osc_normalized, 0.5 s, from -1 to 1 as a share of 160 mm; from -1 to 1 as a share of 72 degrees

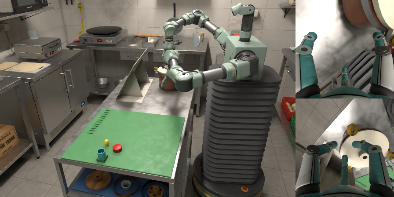R 486 -278 186, 0 0 -100, -16 99 0, 44, tips 0 -30 146, 26 15 147, -26 15 147. L 447 -21 98, -7 -33 -94, -20 -92 34, 142, tips 0 83 147, 71 -41 147, -71 -41 147. Base. Camera 453 1496 779, 10 -88 -46, -99 -10 -3

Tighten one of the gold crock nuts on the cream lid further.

[0.000, 0.000, 0.000, 0.000, 0.000, 0.000, 0.38, 0.000, 0.000, 0.000, 0.000, 0.000, 0.000, 0.000, 0.000, 0.000, -0.072, -0.020, -0.004, -0.003, -0.002, 0.043, -1.00, 0.000, 0.000, 0.000, 0.000, 0.000, 0.000, 0.000, 0.000, 0.000, 0.000, 0.000, 0.000]
